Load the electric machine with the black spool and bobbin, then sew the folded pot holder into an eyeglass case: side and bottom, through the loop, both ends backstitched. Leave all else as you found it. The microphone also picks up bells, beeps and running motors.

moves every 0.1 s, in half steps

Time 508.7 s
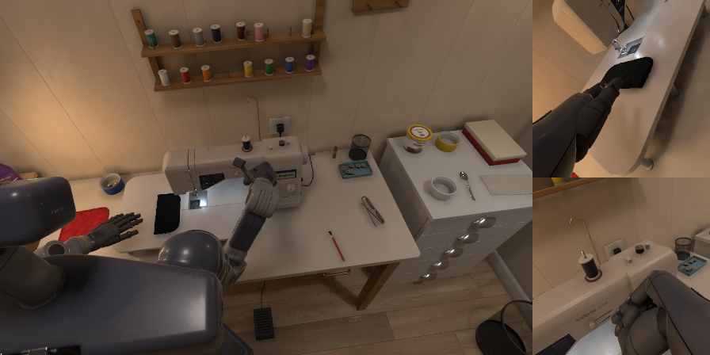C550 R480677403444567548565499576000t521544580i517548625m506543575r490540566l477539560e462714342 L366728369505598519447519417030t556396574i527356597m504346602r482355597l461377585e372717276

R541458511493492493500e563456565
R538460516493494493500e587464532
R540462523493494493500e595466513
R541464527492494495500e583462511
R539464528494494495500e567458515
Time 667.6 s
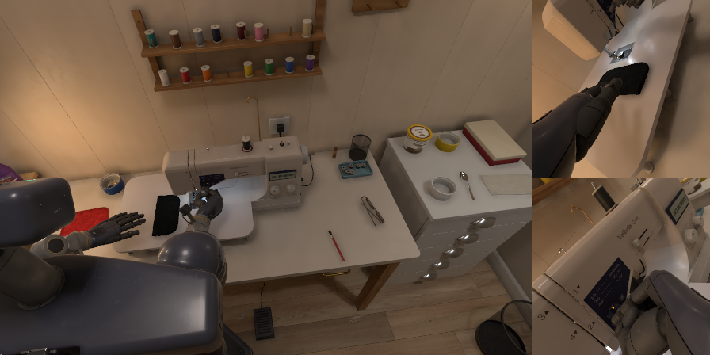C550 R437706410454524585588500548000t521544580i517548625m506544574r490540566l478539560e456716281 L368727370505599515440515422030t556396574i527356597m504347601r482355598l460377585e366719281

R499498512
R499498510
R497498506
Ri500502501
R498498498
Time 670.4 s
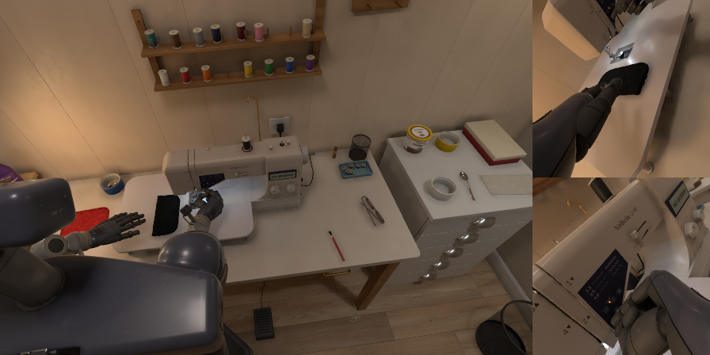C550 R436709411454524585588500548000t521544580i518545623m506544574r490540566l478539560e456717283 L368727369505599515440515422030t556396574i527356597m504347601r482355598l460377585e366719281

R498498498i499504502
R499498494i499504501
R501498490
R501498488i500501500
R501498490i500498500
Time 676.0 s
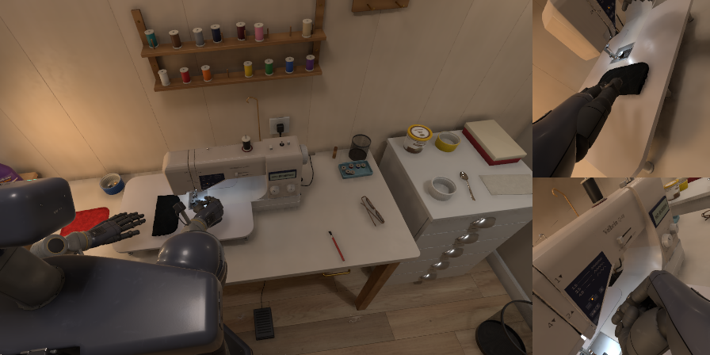C550 R438710401463546581591502541000t521544580i517548624m506544574r490540566l478539560e457716280 L368727370505599515440515422030t556396574i527356597m504347601r482355598l460377585e366719281

R494508481487504494500
R497504490492502497500
hold
R500500498
hold
Ri500498500
Rt500500508i499507502
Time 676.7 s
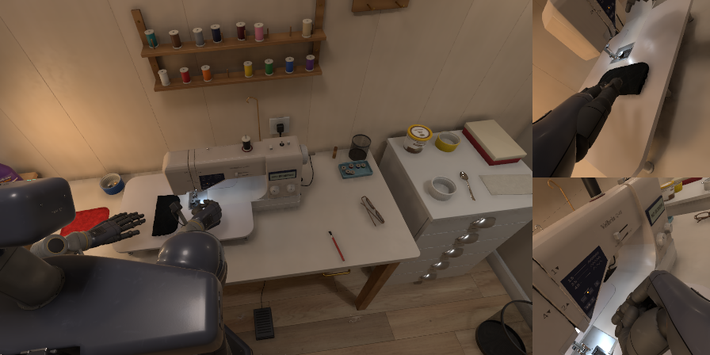C550 R438711399465551579592502540000t521544581i517548624m506544574r490540566l478539560e458716282 L368727370505599515440515422030t556396574i527356597m504347601r482355598l460377585e366719281

Rt498492529i497526504
Rt496468542i498546502
Rt495450532i499548497l501500500
Rt497456513
Rt498473500
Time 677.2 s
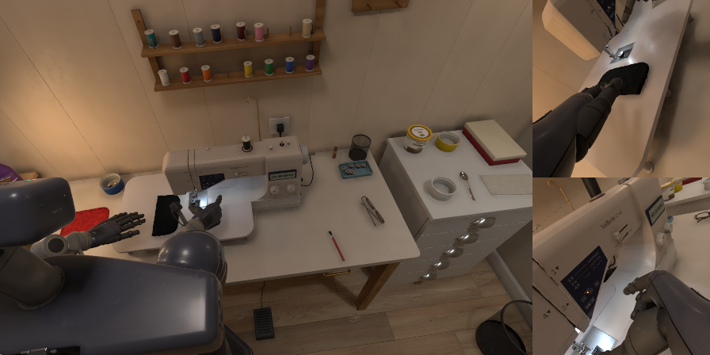C550 R438711400465551579592502540064t516495624i515603624m506544574r490540566l478538560e458716282 L368727370505599515440515422030t556396574i527356597m504347601r482355598l460377585e366719281

hold
hold
Ri500501500
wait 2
R494504499494502497500t500503501i500497501
R486508500487504494500t500511501i500489502
R483510504485504494500t500511501i500489501
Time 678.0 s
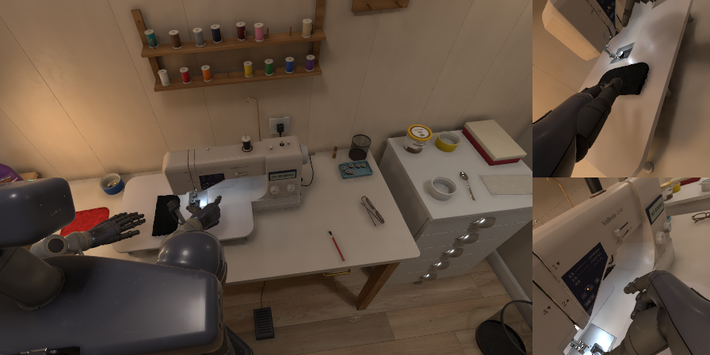C550 R437712400467555577592502538065t515492624i515601625m506544574r490540566l478538560e459718286 L368727369505599515440515422030t556396574i527356597m504347601r482355598l460377585e366719281

R483512504485504494500t500512500i500487500
R483514504483504494500t500511500i500489500
R481516506479504492500t500512500i500487500
R479516510477506491500t500513500i500487500
R476516513477506491500t500511500i500488500
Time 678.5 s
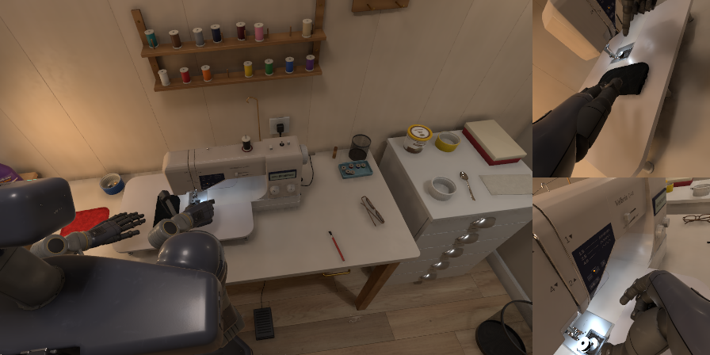C550 R432717401475570567594502533035t515512624i515580625m506544574r490540566l478538560e463722307 L368727370505599515440515422030t556396574i527356597m504347601r482355598l460377585e366719281

R478516514475506491500t500510500i500489500
R478516514475506491500t500509500i500495500
R478514514483504494500t500498500
R480514514492502497500t501503499i501493499m500500498r500500498l501501498
R482514514t500503500i500498500m499500500r501500500l501501500
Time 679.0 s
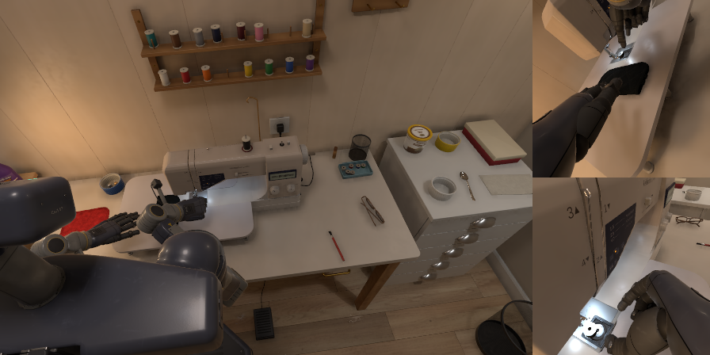C550 R426722405483582555596501529021t515520624i515569625m506544574r490540566l479539559e463719329 L368727370505599515440515422030t556396574i527356597m504347601r482355598l460377585e366719281

R484514514498500500500t500504500i500498500
R486510515t500507499i500495499m500500498r500501498l500500498
R488508515t500501500i499501500m500500501r499500500l500499500
R491508513l500500501
R491506511m500500502
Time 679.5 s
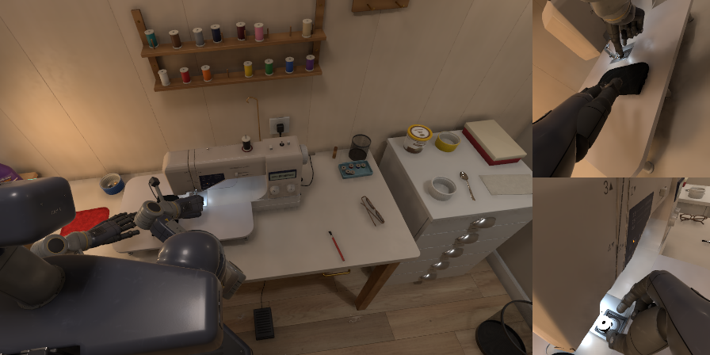C550 R422725409483582554596501529014t515526624i515567625m506543573r490540565l479539559e462718334 L368727370505599515440515422030t556396574i527356597m504347601r482355598l460377585e366719281

R493502505i500501500
hold
hold
hold
R500500502
R499502506
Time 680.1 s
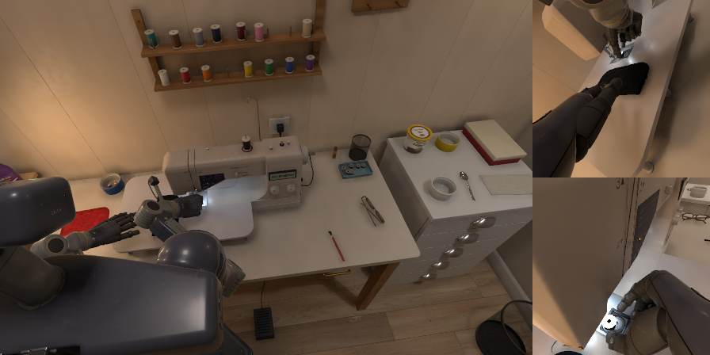C550 R421726411483582554596501529016t515525624i515569625m506543574r490540566l479539560e461717335 L368727370505599515440515422030t556396574i527356597m504347601r482355598l460377585e366719281

R499504506
R499504506502500500500
R499506506
R499506506
R499506506
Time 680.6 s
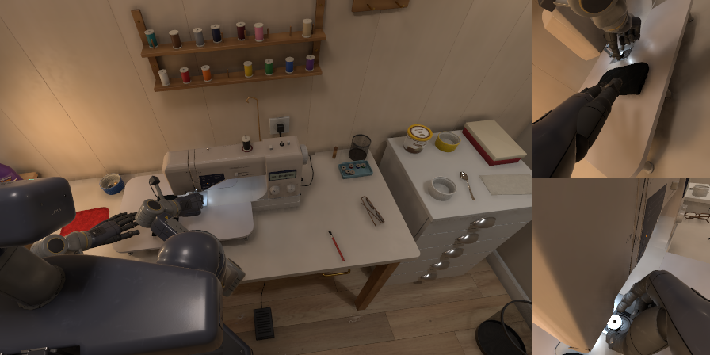C550 R421728413483582555596501529016t515525624i515569625m506543574r490540566l479539560e461717335 L368727370505599515440515422030t556396574i527356597m504347601r482355598l460377585e366719281

R500506504
R500506502
R500504502
hold
hold
Rt500504500i500497500
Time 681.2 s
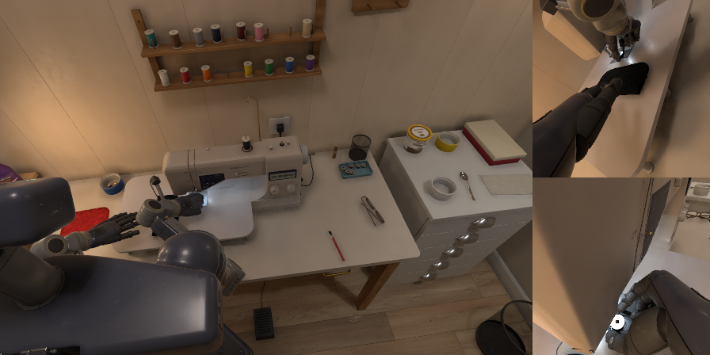C550 R420729414483582555596501529016t515525624i515569625m506543574r490540566l479539560e461717336 L368727369505599515440515422030t556396574i527356597m504347601r482355598l460377585e366719281

Rt500505500i500496500
hold
Rt499505500i500496500
Ri500496500
Rt499504500i500496500
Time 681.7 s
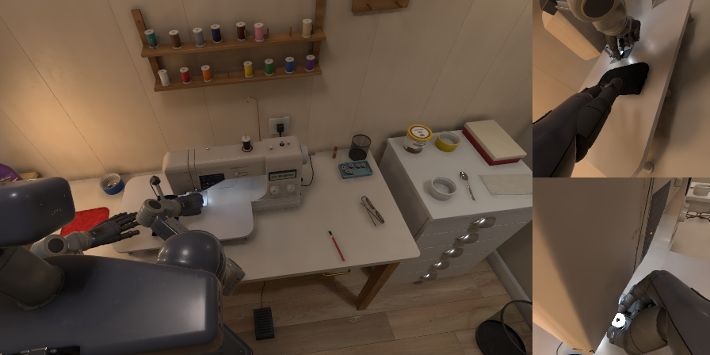C550 R420729414483582555596501529008t516531625i515564626m506543574r490540566l479539560e461717336 L367727370505599515440515422030t556396574i527356597m504347601r482355598l460377585e366719281

Rt499500500i500499500
Rt499505499i500496499m500500499r500500499l500500499
Rt500507498i501493498m500500497r500500497l500500497
Rl501500497
Rt500508498i501492498m500500497r500500497
R500500498m500500497r500500497l501501498
Rm500500497l500500498
Rm500500497r500500497l500500498
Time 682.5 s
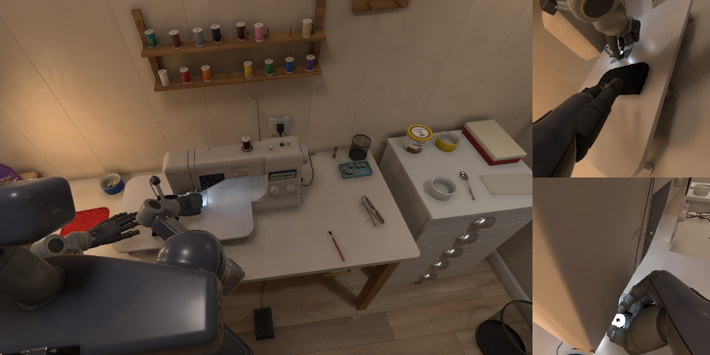C550 R420729414483582555596501529006t516532625i516563625m506544569r490540561l479540556e461717336 L368727370505599515440515422030t556396574i527356597m504347601r482355598l460377585e366719281

Rt500507498i501494498m500500497r500501498l500500498
Ri501493498m500500497r500501498
Rl500501498
Rt499504499i500496499r500501499l500501499
R500498496m500500501r500501500l501500500
R501494494r500501501l501500501
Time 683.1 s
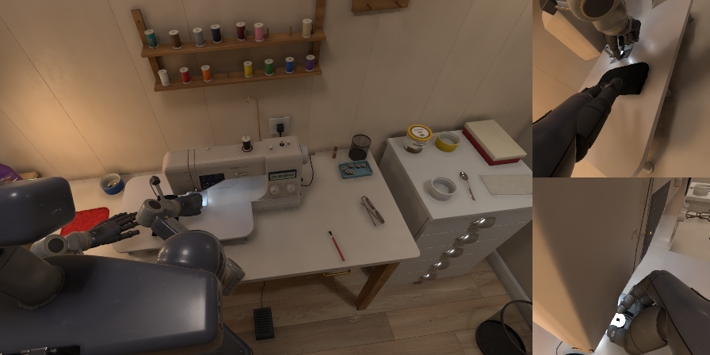C550 R420729414483582555596501529007t516532625i515563625m506544566r490541558l478541553e461717336 L368727370505599515440515422030t556396574i527356597m504347601r482355598l460377585e366719281

R501492494m500500502
R501492494
R503494492
R505494489
R506494487
